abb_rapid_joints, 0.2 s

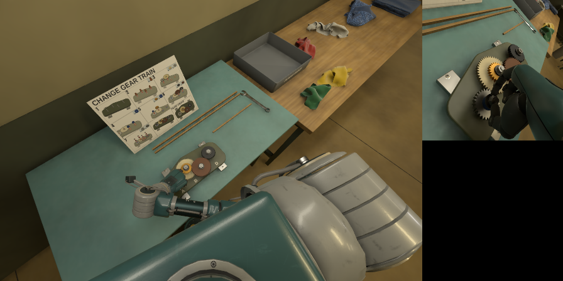R joints -2 -1 -57 99 -37 -112 106, 305 43 910, 0 1 -100, 52 -86 -1, 4, tips 10 34 107, 20 61 109, 6 45 63, -10 43 56, -22 42 51. Torso joints 914. Base. Camera 108 -28 1614, 40 -19 -90, -43 -90 0
MoveAbsJ [-1.5,-0.8,-56.8,99.4,-37.4,-112.1,105.6], vmax, fine, tool0;
g_MoveTo 3.9;
Set_thumb [9.5,34.3,106.8];
Set_index [19.7,61.4,108.5];
Set_middle [6.5,45.0,62.5];
Set_ring [-10.0,42.7,56.0];
Set_little [-22.3,42.1,50.9];
Set_torso [913.7];
Set_base [0.0,0.0,0.0];

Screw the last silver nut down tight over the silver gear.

MoveAbsJ [-1.7,-1.0,-56.5,99.4,-37.5,-112.4,106.1], vmax, fine, tool0;
g_MoveTo 0.0;
Set_thumb [18.5,49.3,97.8];
Set_index [20.7,46.4,99.5];
Set_middle [6.4,45.0,62.4];
Set_ring [-10.1,43.0,56.5];
Set_little [-22.0,42.2,50.9];
Set_base [0.2,0.2,0.0];
